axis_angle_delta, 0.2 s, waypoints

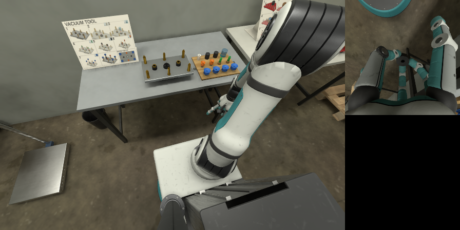R 332 -250 846, 0 0 -100, 90 -43 0, 26, tips 0 -19 146, 89 -29 145, 13 18 145, -13 17 146, -100 -32 140. Base. Head -15 61. Camera 4 168 1566, 47 -13 -87, -26 -97 0

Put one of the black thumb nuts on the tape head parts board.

position: 0.1 0.0 2.1; rotation: 0.41 0.39 -0.82 0.2; gripper: 1.1; thumb: 0.0 2.0 -1.2; index: 0.1 0.0 -0.1; middle: -1.0 -1.4 -0.9; ring: 1.0 -1.6 -1.0; little: 0.0 0.0 0.0
